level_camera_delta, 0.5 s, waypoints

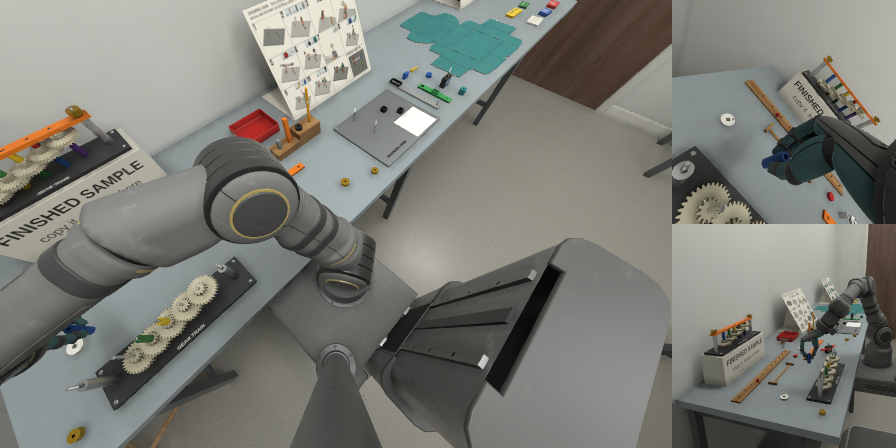R -435 416 9, -1 100 0, -78 -1 63, 6, tips 13 29 104, 20 49 105, 6 47 106. Base. Camera 551, 0 90 44, 100 0 0

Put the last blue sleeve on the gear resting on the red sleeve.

R539512454499503499494t499507498i500497499m499496498 B500500500
